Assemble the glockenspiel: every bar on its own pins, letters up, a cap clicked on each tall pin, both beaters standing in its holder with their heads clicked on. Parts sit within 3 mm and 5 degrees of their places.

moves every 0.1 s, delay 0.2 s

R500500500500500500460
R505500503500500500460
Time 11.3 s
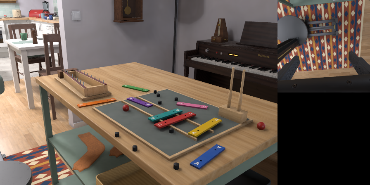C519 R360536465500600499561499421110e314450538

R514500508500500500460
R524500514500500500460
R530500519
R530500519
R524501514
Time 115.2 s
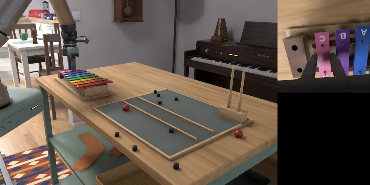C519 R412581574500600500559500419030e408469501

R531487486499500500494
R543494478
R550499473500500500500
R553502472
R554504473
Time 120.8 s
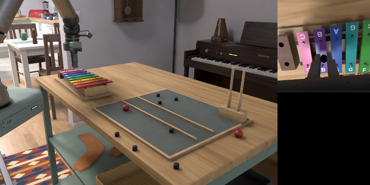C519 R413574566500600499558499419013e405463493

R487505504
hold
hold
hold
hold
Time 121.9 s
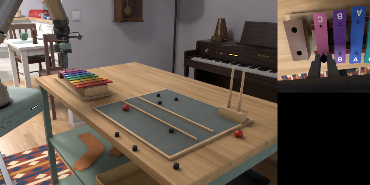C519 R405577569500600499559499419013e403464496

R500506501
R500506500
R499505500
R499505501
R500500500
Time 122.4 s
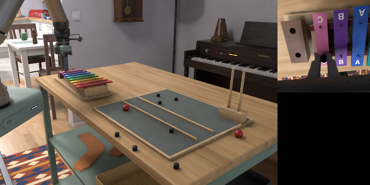C519 R405579569500600499558499419013e404465497

hold
hold
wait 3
R500500501500500500514
R499500501500500500509
hold
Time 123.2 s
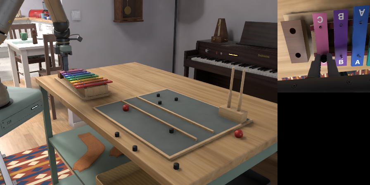C519 R405579569500600499559499419013e404465497

R500495499
R500486499
R510482494
R526483486
R541488479500500500505
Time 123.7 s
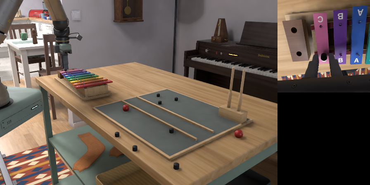C519 R405575568500600499559499419022e402463494

R551494475
R557499471
R558502469500500500497
R557505470
R557507472
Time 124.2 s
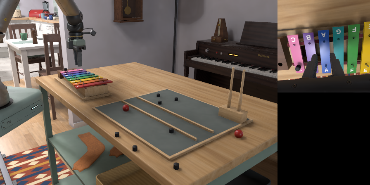C519 R431571555500600500559500419027e409461483

R558506472
R558504469499500500500e526512484
R557504469
R557505469
R557506470
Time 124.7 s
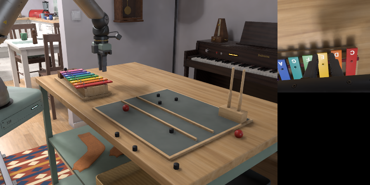C519 R464573539500600499559500419024e423467475

R557506471
R558506472
R559506472
R559507472
R557509472
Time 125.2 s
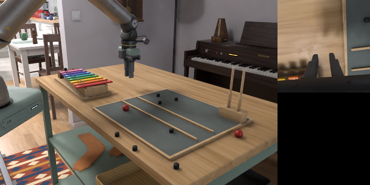C519 R496577523499600499559500419024e437480469

R546513477
R531517483
R516513491
R505506498
hold
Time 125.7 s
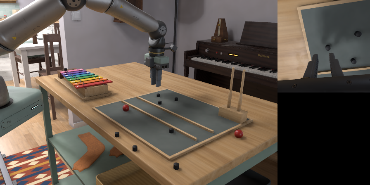C519 R521584511499600499559500419024e448494467

hold
R500501500
R501508501
R502517501
R502520500e506511497
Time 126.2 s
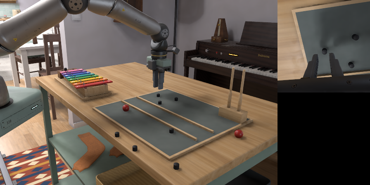C519 R521585511500600499559499419024e449495468

R501517499
R500512500
R500506501501500499476
R500502501
R500500500500500500500
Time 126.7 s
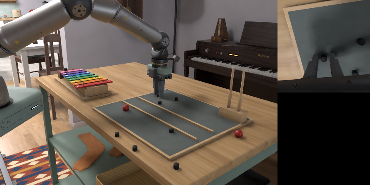C519 R522593511500600499559499419022e451499467

hold
R500500500
hold
hold
R501493499
R499484499
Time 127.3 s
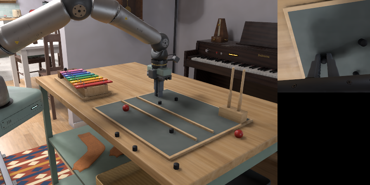C519 R522594511500600499559499419013e451499467

R490475504
R478471509
R463473515
R452479520
R445485524
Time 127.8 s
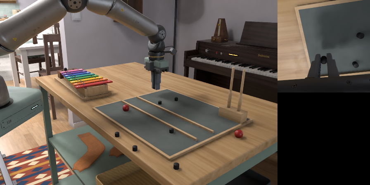C519 R515582513501600499559499419013e444487467

R442489526
R442493526
R442495526
R443496526
R443496526e477484509
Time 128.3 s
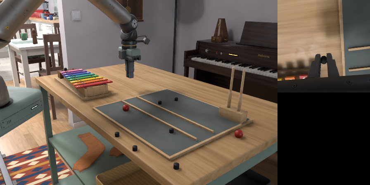C519 R484576527501600499559499419013e427470471

R443497526
R443498525
R442497526
R443496527
R443496526
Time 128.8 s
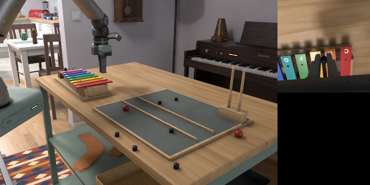C519 R452574541501600499559499419013e413462477

R443497526
R443498526500500501500
R447499525
R460504519
R475509513
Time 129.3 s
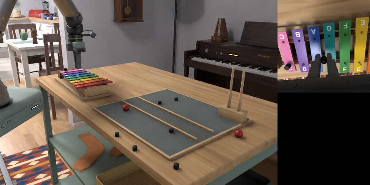C519 R420572555500600499559499419013e402459486

R489508507
hold
hold
hold
hold
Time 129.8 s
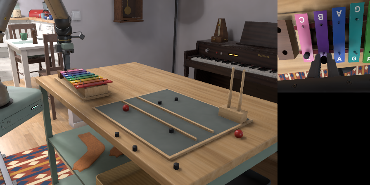C519 R410575560500600499559499419013e402460489

R500501501
R501503502
R502505502
R501505501
R500506501
R500506500
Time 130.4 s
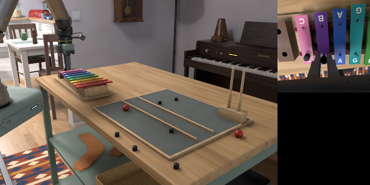C519 R410577561500600499559499419013e403461491

R500506500
R500506501
R500505501
R500506501
R500508501
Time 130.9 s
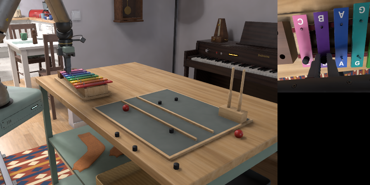C519 R411579561500600499559499419013e404462492

R500499501
hold
hold
R500501501
hold
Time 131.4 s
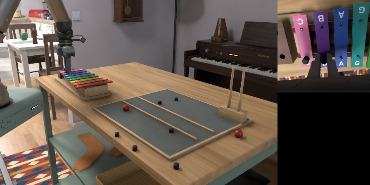C519 R411579561500600499559499419013e404462492

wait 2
R499500501
R499501501
R499504501
R499507501
R500509502
R499510502
R500500501500500500500
